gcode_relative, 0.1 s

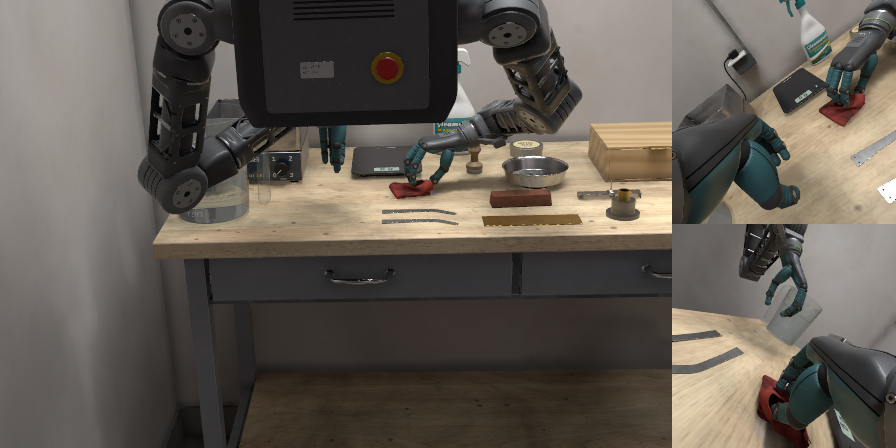R 545 -125 931, -8 44 -89, -16 88 45, 20, tips 15 28 124, 21 62 126, 4 65 125, -13 66 122. L 424 52 1019, -1 0 -100, -100 -1 1, 36, tips 15 -21 124, 21 -72 125, 4 -73 125, -13 -72 121. Base. Camera -1494 -72 1622, 93 6 -36, 5 -100 -4

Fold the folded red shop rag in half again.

T1 G91 G1 X0.0 Y0.0 Z0.0 A0.0 B0.0 C0.0 S26.8
T1 M100 (index) -0.2 -1.0 0.4
T2 G91 G1 X0.0 Y0.0 Z0.0 A0.0 B0.0 C0.0 S36.2
